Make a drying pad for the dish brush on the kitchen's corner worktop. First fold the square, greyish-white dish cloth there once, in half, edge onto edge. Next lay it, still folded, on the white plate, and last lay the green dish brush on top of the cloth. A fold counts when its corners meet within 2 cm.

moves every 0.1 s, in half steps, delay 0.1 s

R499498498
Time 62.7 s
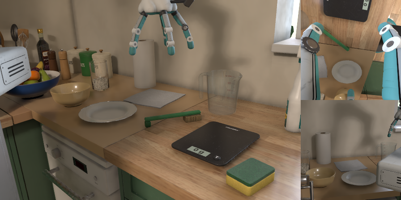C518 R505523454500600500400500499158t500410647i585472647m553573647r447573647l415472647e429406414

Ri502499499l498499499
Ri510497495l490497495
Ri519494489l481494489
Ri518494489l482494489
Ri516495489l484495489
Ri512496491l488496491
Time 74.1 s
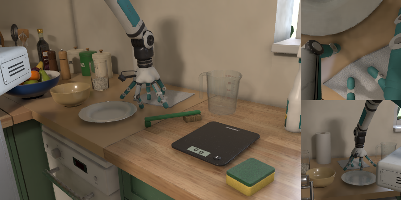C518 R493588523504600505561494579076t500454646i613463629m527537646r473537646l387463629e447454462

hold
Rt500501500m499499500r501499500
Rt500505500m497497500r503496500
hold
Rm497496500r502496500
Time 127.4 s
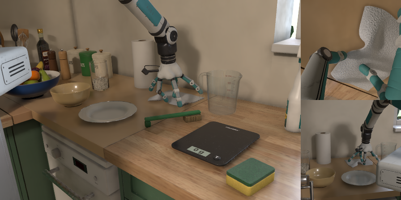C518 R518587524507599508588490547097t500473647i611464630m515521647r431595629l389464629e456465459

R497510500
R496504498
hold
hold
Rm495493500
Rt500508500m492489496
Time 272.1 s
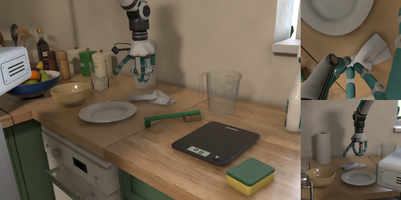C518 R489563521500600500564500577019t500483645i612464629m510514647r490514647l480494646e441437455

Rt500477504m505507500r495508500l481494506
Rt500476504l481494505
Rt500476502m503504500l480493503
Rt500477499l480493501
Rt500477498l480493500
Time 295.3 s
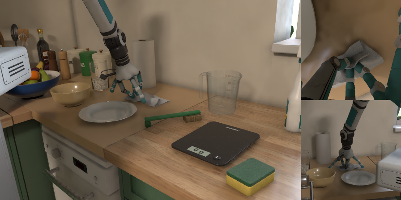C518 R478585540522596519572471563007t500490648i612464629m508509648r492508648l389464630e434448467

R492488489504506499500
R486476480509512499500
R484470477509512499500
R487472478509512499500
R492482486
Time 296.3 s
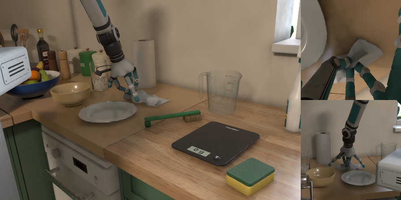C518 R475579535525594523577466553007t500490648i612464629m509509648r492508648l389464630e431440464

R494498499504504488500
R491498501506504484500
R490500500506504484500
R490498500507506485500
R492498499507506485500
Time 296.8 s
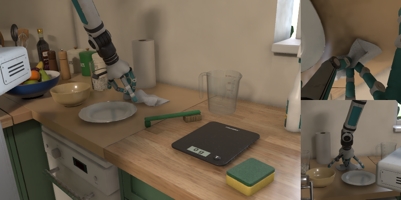C518 R473579535538589526574454548007t500490648i612464629m509509648r492508648l389464630e427439465

R491498501507504485500
R494498502505504489500
R497498500
hold
hold
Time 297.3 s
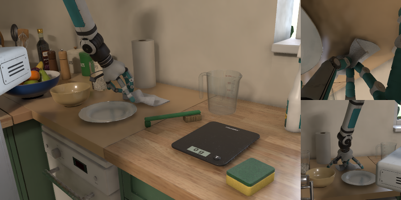C518 R472579536545585528572447545007t500490648i612464629m508509648r492508648l389464630e424440467

hold
hold
hold
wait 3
R507500503495498506500
R513500508491496511500
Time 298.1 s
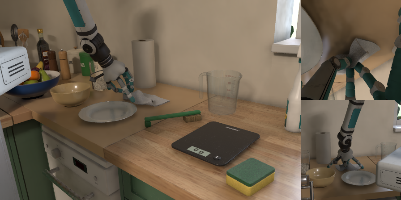C518 R472579536543586527573449546007t500490648i612464629m508509648r492508648l389464630e425440467

R518498512490494514500
R518498512490494514500
R519498513490494514500
R516500513490494514500
R516500513490494514500
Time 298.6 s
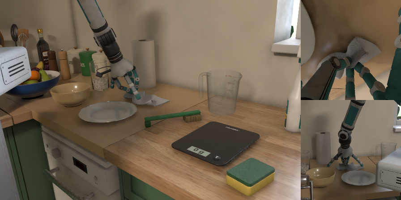C518 R477579540531593520576463554006t500490648i612464629m508508648r492508648l389464630e430444467

R519500516490492517500
R519500516490492520500
R511498509492494513500
R504498502
hold
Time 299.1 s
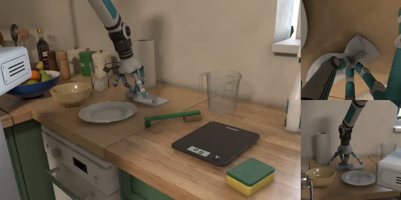C518 R480580543519597514576476560006t500489648i612464629m508508648r492508648l389464630e434449468

hold
hold
R499498498
hold
R497498500
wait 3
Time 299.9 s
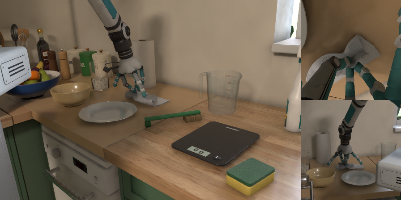C518 R480580543519597515576476560006t500489648i612464629m508508648r492508648l389464630e434449468

R502498506500498500500
R503498515502496499500
R505500521502494499500
R505500521502492499500
R504498519502492499500
R503498515502494499500
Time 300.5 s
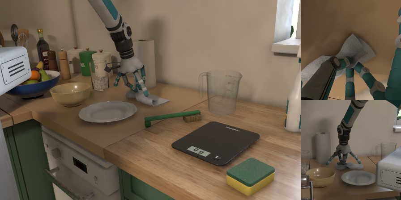C518 R481580548519597516573475564006t500489648i612464629m508508648r492508648l389464630e435453469

R501500509
hold
hold
hold
R507498507504504495500
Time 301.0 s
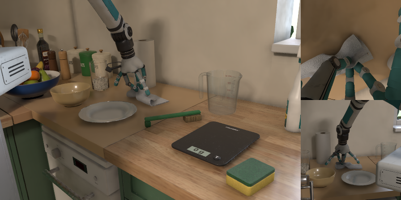C518 R482580550519597517572474565006t500489648i612464629m508508648r492507648l389464630e435454470

R516500516509508491500
R518500519509508489500
R516500516507508490500
R509500509505504494500
hold
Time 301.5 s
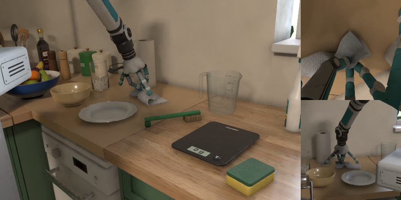C518 R486581555527594522573465559006t500489648i612464629m508508648r492508648l389464630e434456471

R500496497502500499500
hold
R499498498
hold
Rm493494495r497508501
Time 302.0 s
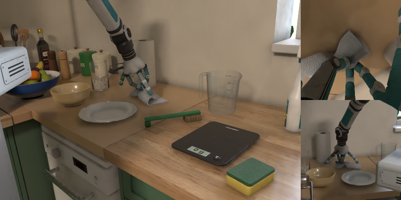C518 R486581555528593522573464558006t500489648i612464629m508508648r492508648l389464630e434456471

hold
Rr497508501
Rr496507500
Rr495507500
Rr497505499
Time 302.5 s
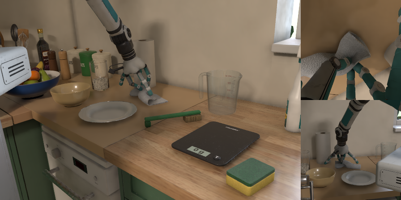C518 R486581555528593522573464558013t500490648i612464629m507508647r487518648l389464630e434456471

Rr499502499
hold
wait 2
R492498496497510507500
R485498493496518512500
R481500491496524518500
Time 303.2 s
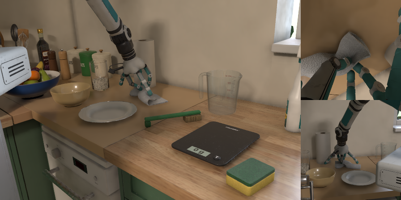C518 R485581554526595520577467555014t500490648i612464629m507508647r486520647l389464630e434456471

R479500488493528522500
R479500488493530522500
R476502487493530522500
R476502487495532523500
R479500488495530521500
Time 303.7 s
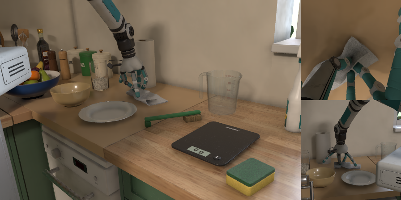C518 R479582551511599509593486534014t500490648i612464629m507508647r486520647l389464630e435459472

R482500488494526519500
R484500492496520515500
R489500495497512510500
hold
hold
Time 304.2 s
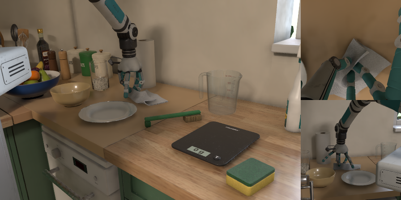C518 R475582550499600504599500516014t500490648i612464629m507507647r486520647l389464630e437462472

hold
R501504494498496494500
R504510492496494488500
R507512490494488485500
R514510485494484485500
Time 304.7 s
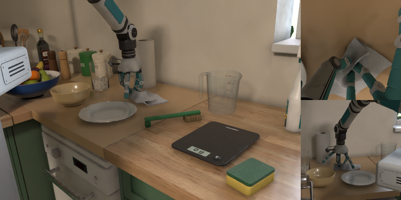C518 R476584549505600503598495519014t500490648i612464629m507507647r486520647l389464630e435462473

R516504481495484486500
R516500481497486492500
R508498487498492497500
hold
hold
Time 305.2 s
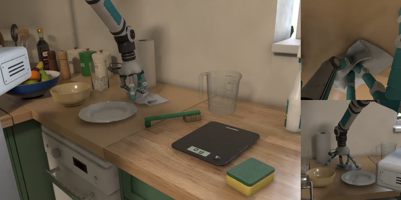C518 R479585545512599500594488531014t500490648i612464629m507508647r486520647l389464630e435461472

hold
R488498511502510503500
R479494522505518507500
R483486524507526510500
R496480518507534510500
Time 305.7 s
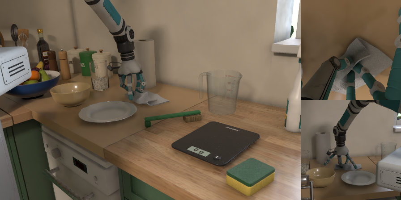C518 R477585549509600501597491522014t500490648i612464629m507508647r486520647l389464630e435463473

R513480511505536507500
R525484507505536504500
R526490506504532502500
R523492505500526500500
R514496502500516500500
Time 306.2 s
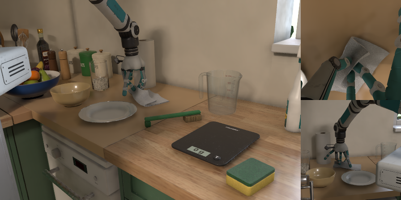C518 R481581552505600503599495490014t500490648i612464629m508507647r486520647l389464630e437466473

hold
hold
R499496498
Ri499500501
Ri488504509
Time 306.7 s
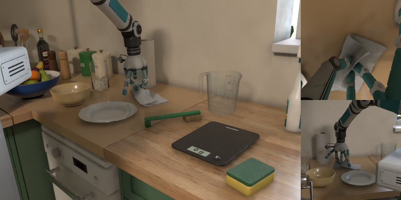C518 R482581552505600503599495486014t500490648i612464629m508507647r486520647l389464630e438466473

Ri483506512
Ri483506512
Ri482506510
Ri482506508
hold
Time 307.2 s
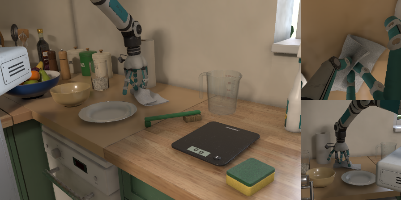C518 R482581552505600503599495486014t500490648i590471644m508507647r486520647l389464630e438466473

Ri489503503
Ri491503502
Ri492502501
Ri493502500
Ri494502500
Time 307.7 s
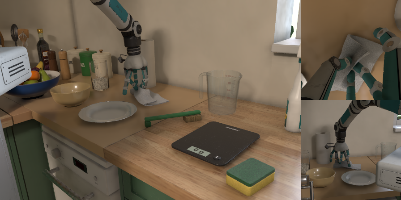C518 R482581552505600503599495486014t500490648i574476648m508507647r486520647l389464630e438466473

Ri494502499
Ri494502499
R506502498496494501500i494502499
R514506500490488500500i494502499
R520510503487484495500
R521508509486482488500
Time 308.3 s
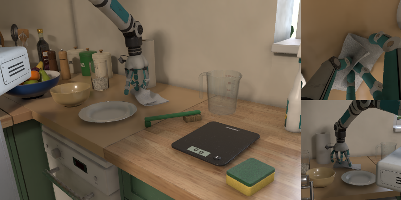C518 R485582553506600498599494492014t500490648i562480647m507507647r486520647l389464630e438473474

R516504516490486480500
R508500519494490475500
R503496518499494474500
R501496512500498480500
hold
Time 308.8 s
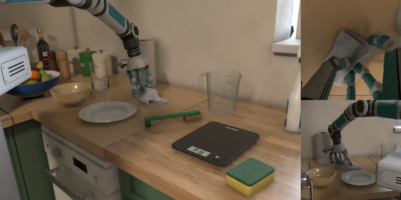C518 R488583557525597493597476502014t500490648i561480647m507508647r486520647l389464630e434479477

R500498500500500497500
R500498497500500497500
hold
hold
Rr495507499
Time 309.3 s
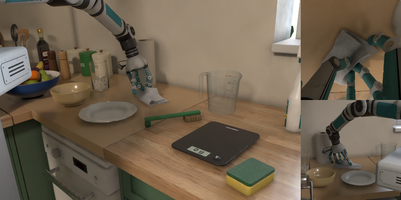C518 R489583558528596493596472502014t500490648i561480647m507508647r486520647l389464630e434479477

hold
Rr494508500
Rr492510501
Rr492511501
Rr492511501
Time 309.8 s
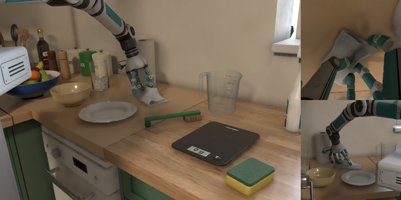C518 R489583558528596493596472502022t500490648i561480647m507508647r478530647l389464630e434479477

Rr492511500
Rr493510500
Rr495507499
hold
hold
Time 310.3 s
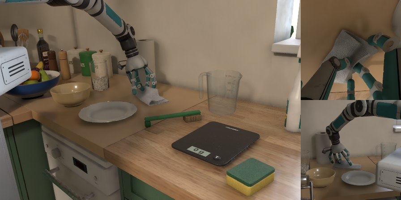C518 R489583558528596493596472502034t500490648i561480647m507508647r468544647l389464630e434479477

hold
R508498497502498499500
R519500496503498498500
R527500496506498498500
R527500496506496498500
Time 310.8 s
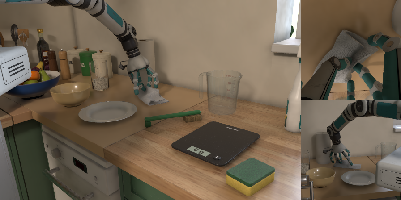C518 R492583557529596496596471503035t500490648i561480647m507508647r468545647l389464630e435479477

R524498495505496497500
R519500496505498497500
R512498496503498498500
hold
hold
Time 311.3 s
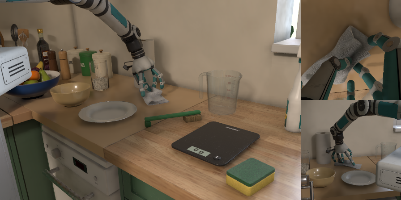C518 R497583557531595499595469505035t500490648i561480647m507508647r468545647l389464630e437478476

hold
R496498505501498502500
R494498509501496504500
R495498511499496506500
R494498509500496503500
R496498505500496503500
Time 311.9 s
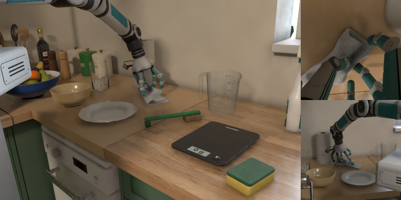C518 R496584560528596500596472507035t500490648i561480647m507508647r468545647l389464630e437482476

hold
hold
hold
Rt500493499m504508501
Rt500489499
Rt500489499m504507500
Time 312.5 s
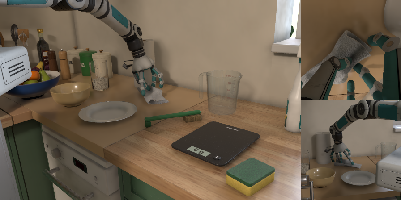C518 R496584560527596500596473508038t500487647i561480647m508510647r468545647l389464630e437483476

Rt500487499m505507500
Rt500484500m505507500
Rm505507499
Rm505507499
Rm506508499
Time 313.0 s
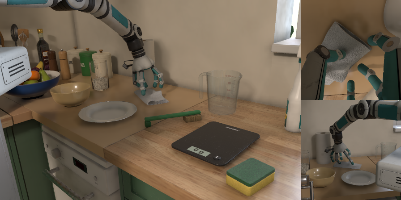C518 R496584560527596500596473508060t500466646i561480647m515521647r468545647l389464630e437483476

Rm507509501
Rm508511501
Rm508511501
Rm508511500
R498496497m508511500
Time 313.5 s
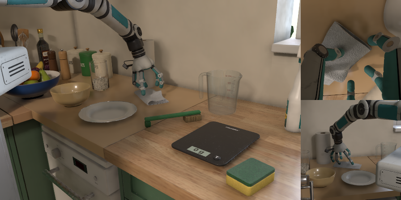C518 R496584560527596500596473508073t500465646i561480647m525535647r468545647l389464630e437483476

R499482496m507510499
R500470497500496500500
R505470494500486503500
R511480487496474505500
R514490485496468508500m501501500
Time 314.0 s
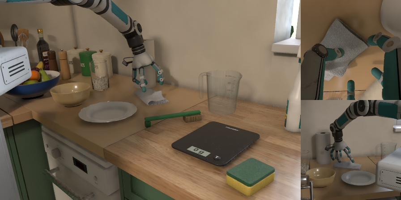C518 R496579559526597501595474515082t500465647i561480647m533546646r468545647l389464630e438477475

R512496486496468508500
R514500485496468508500
R512498486496468508500
R512498486496468508500
R512498486496468508500
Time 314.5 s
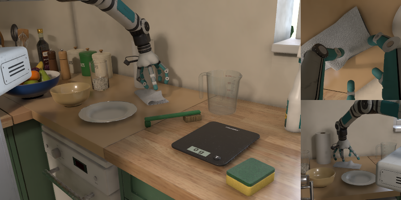C518 R500579557518598504588482544082t500465647i561480647m534546646r468545646l389464630e442476473

R511500487497472507500
R507500490498480504500
R503498493498488501500
R499496496
R498496497500500500500
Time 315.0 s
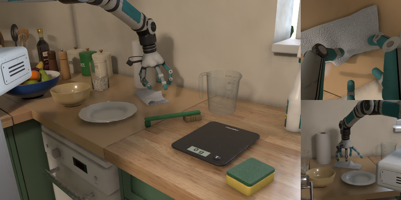C518 R502579554513599504578487561082t500465647i561480647m534546646r468545646l389464630e444478471

hold
Rt500511500i511497500l503501503
Rt500512503i513496499l514505511
Rt500512502i519494496l517506512
Rt500512501i519494495l518506511
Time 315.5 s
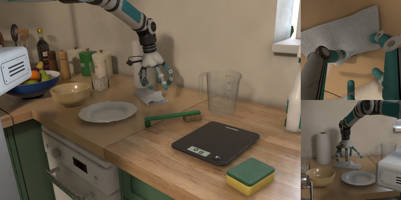C518 R502579554513599504578487561076t500475648i571477647m534546646r468545647l396466636e444478471

Rt500517497i519494494l515505508
Rt500514497i518494492l512504505
Rt500509497i515495493l510503503
Ri512496494l507502502
Ri508497496l507502501
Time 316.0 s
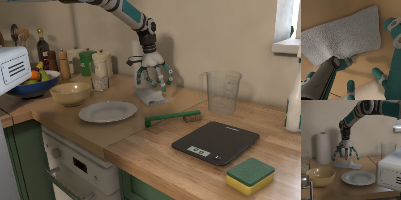C518 R502579554513599504578487561064t500493646i597468637m534546646r468545647l417473646e444478471

Ri507498496
Ri506498497l503501500
Ri506498497
Ri505498497
Ri505498497
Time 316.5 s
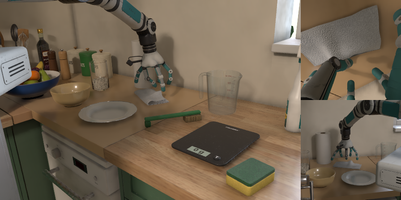C518 R502579554513599504578487561064t500493645i609465631m534546646r468545646l422475647e444478471

R493508497i503499498
R489520498
R488526496497500500500
R490522497
R493520497
